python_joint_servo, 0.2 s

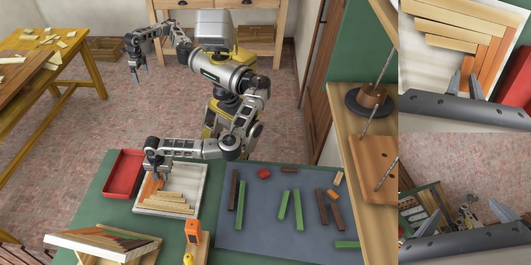R joints 90 120 -76 131 -81 101 -108, 199 -453 175, 0 0 -100, -87 -50 0, 110. L joints 80 21 -85 75 -100 89 89, 517 88 56, 0 0 -100, 57 -82 0, 21. Torso joints 428. Base. Camera 828 750 1049, -44 -53 -72, -71 70 -8
right.servo_j([1.575, 2.092, -1.325, 2.279, -1.408, 1.763, -1.890])
right.gripper.move(0.110)
left.servo_j([1.393, 0.359, -1.478, 1.307, -1.741, 1.557, 1.551])
left.gripper.move(0.021)
torso.move(0.428)
base.move(0.000, 0.000, 0.000)

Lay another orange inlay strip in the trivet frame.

left.servo_j([1.385, 0.357, -1.480, 1.295, -1.740, 1.553, 1.542])
left.gripper.move(0.012)
